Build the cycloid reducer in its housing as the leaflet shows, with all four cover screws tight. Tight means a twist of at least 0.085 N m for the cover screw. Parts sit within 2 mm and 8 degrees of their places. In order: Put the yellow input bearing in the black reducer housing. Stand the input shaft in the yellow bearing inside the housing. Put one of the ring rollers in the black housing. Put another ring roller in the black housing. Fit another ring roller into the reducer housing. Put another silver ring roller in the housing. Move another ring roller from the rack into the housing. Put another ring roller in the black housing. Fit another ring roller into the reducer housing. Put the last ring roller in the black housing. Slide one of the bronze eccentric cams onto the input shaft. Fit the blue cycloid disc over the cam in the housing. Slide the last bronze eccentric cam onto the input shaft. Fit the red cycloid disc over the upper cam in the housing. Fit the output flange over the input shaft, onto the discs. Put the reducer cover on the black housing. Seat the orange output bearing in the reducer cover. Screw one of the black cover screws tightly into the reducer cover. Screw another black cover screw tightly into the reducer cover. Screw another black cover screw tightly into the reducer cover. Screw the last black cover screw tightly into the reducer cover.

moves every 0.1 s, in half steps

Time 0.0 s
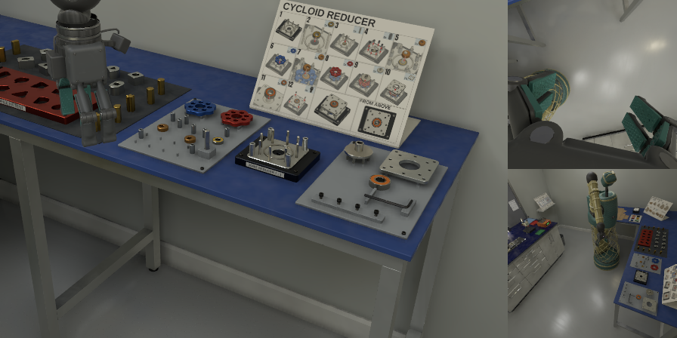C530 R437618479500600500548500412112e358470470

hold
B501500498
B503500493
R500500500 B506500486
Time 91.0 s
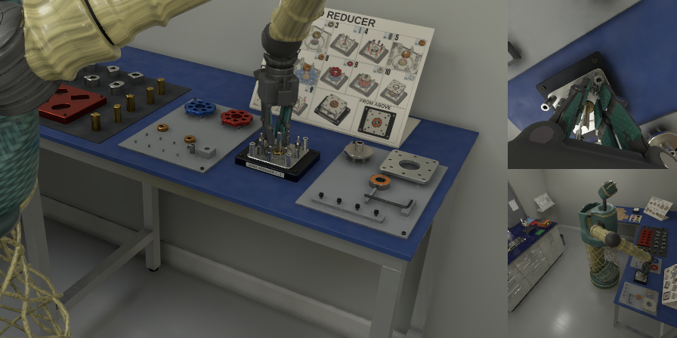C530 R518670581500600500596500529018e530533492

R499452502
R494440499500496500500e494474473
R487444497500490500506e495478470
R473464498500482500500e493482487
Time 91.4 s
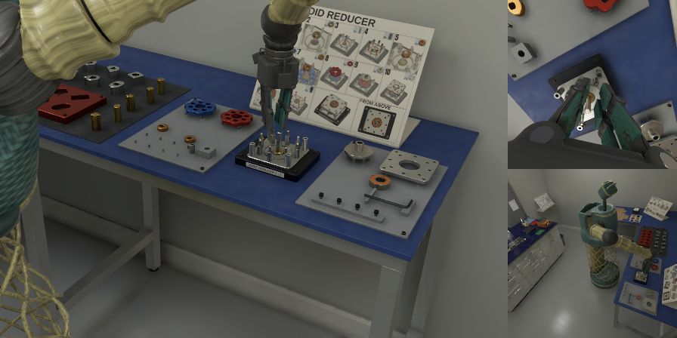C530 R517658581500600500595500532024e529528486

R452486499500472500500e494488501
R428502498500468500500e493494516
R411514496500468500500e490494529
R402522494500468500500e489496540
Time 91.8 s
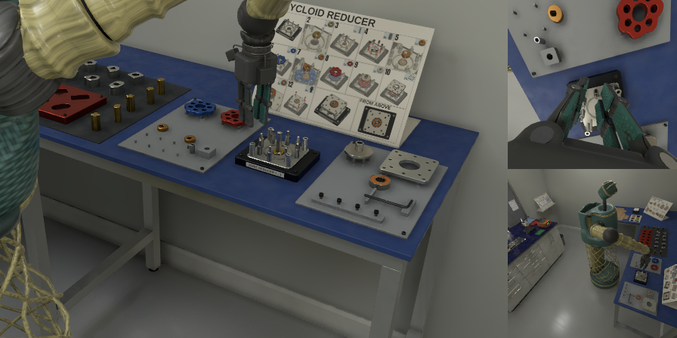C530 R502658580500600501585499553024e527525490

R403524496500468500500e488498546
R405524495498468500500e487500550
R408524493498468500500
R412524494500468502500
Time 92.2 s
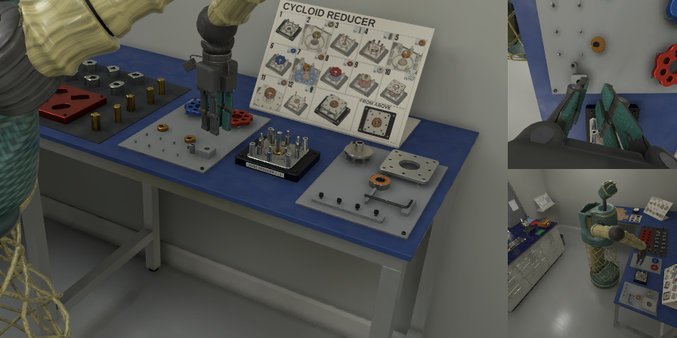C530 R482663579501600500569500572024e523525501

R419522494500466502500
R439524496500466500500e493514541
R463526498500470500500e500520529
R483518498500482502500e500514516
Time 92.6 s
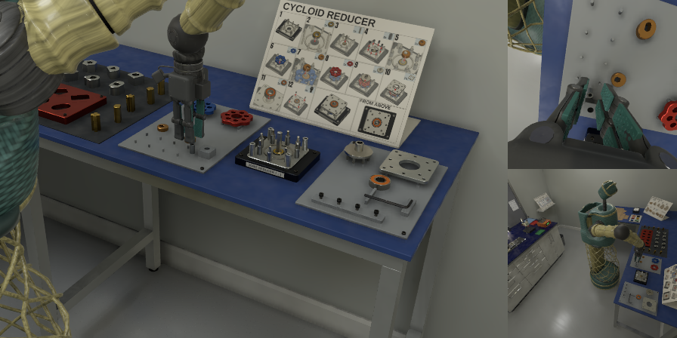C530 R468669578501600500550500587024e521527511

R496506499
hold
hold
R499508502
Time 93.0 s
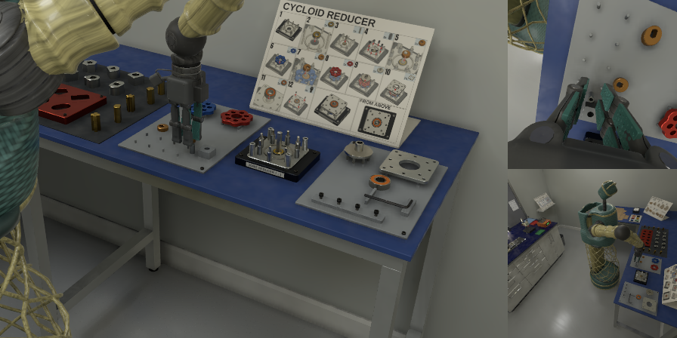C530 R467670577500600500547500588024e521527511

R499516502
R499518502
R498514500
R500510500
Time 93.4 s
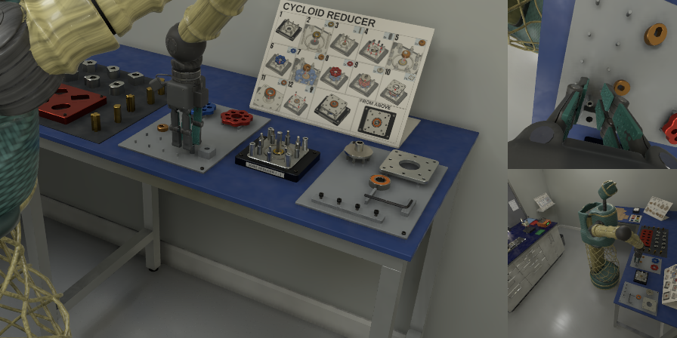C530 R467673578500600500548500588024e521529514

R500508500
hold
hold
R500498500500500500476
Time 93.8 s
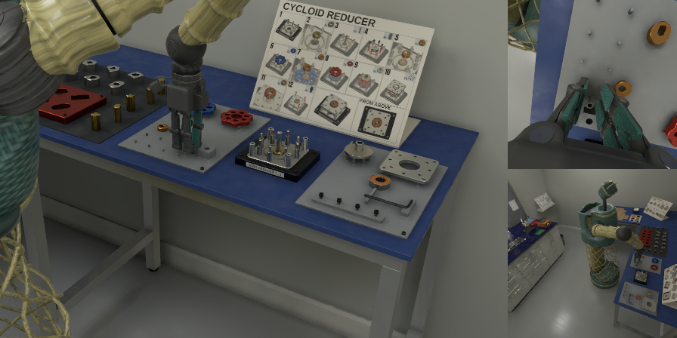C530 R467674578500600500548500588024e521530514

R500500500
hold
hold
hold
hold
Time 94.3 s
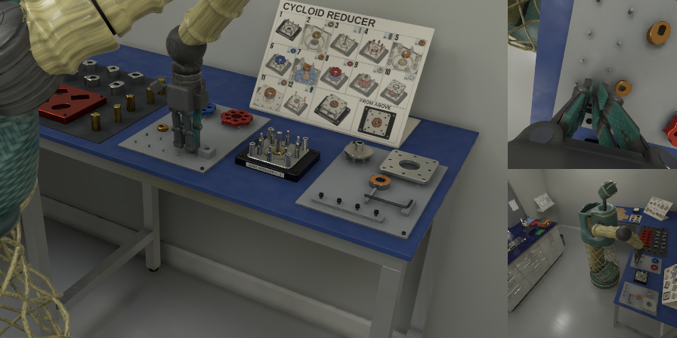C530 R467674578500600500548500588011e521530514

R498480500e501492487
R498458500e500478475
R500446498e497470470
R500448498e497472470
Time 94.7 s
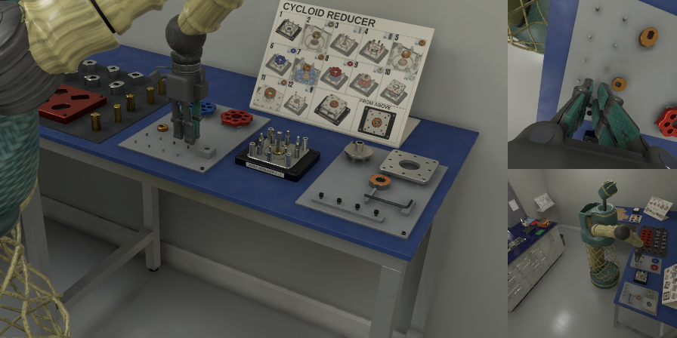C530 R467667578500600501548499588011e521526510

R500466502
hold
hold
hold
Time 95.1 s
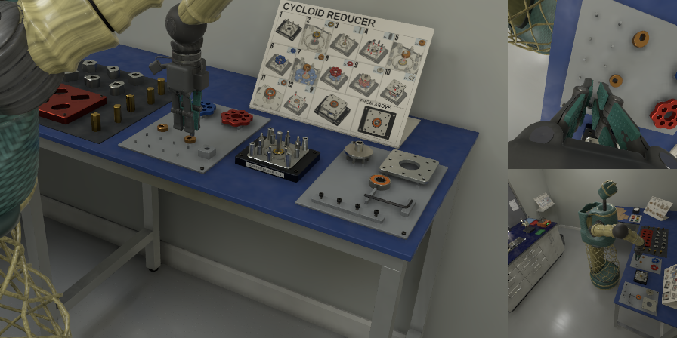C530 R467663578500600500547500588011e521523507

R523494495500514500500
R551488488500528500500
R574484483500532500500e520498436
R590482481500532500500e522500427
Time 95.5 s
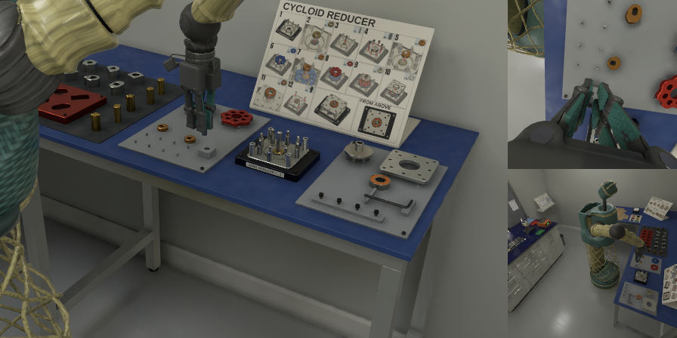C530 R477660576500600500562500579011e523523499

R594480480500532500500e519498424
R595476478500534498500e514498427
R597478473498534499500e513500425
R598480473500532498500e512502429
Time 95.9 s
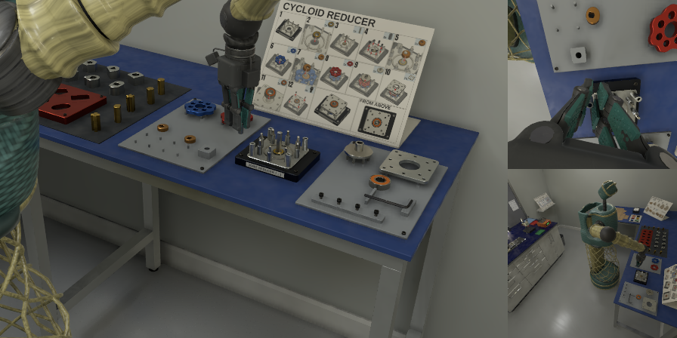C530 R499656571500600500580500561011e527523481

R597482475500532498500e508504439
R592484479500534498500e507504449
R574500485498534499500
R557516489498530499500
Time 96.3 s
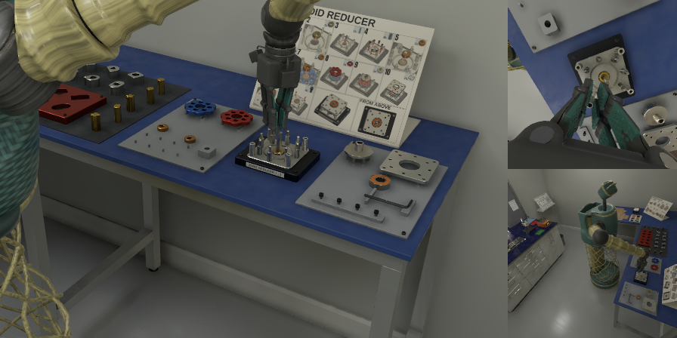C530 R517653566500600500591500542011e530525470

R532532495500520498500
R512536499501510498500
R502524500500504500500
R498506500500502500500
